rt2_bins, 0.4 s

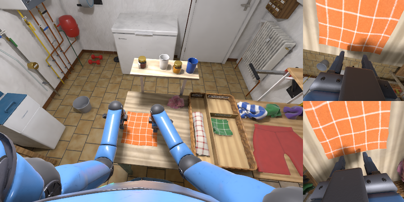R 495 18 72, 3 2 -100, 100 0 3, 56. L 495 249 72, 4 0 -100, -100 0 -4, 56. Base. Head 6 54. Camera 104 8 917, 58 6 -81, 10 -99 0

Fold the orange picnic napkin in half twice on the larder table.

0 135 128 123 124 134 128 102 135 128 124 127 135 128 104 128 128 128 128 128
